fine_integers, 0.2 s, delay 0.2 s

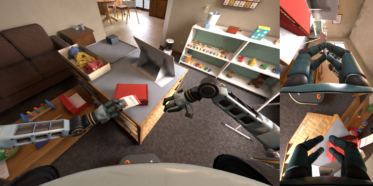R 368 -166 957, 10 50 -86, -1 87 50, 12, tips 18 -14 131, 19 14 131, -19 14 131, -19 -14 131. L 382 81 989, 47 -88 0, 0 0 100, 0, tips 18 4 130, 19 -7 130, -19 -6 130, -19 5 130. Base. Head -3 53. Camera 127 0 1418, 60 -3 -80, -5 -100 0
36843,-16571,95711,294,29417,7847,1204,1835,-1416,13063,1857,1409,13128,-1857,1385,13102,-1857,-1426,13102,38168,8103,98903,15336,3819,3824,0,1849,366,13038,1857,-651,13032,-1857,-561,12979,-1857,501,12989,0,0,0,-505,9188

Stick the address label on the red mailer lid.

36843,-16659,95695,294,29410,7881,1154,1831,-1422,13060,1857,1397,13130,-1857,1393,13097,-1857,-1414,13102,38172,8017,98916,15372,3816,3837,0,1849,-1402,12024,1857,2243,11035,-1857,1741,11578,-1857,-1604,11780,1137,4904,-736,-496,9186
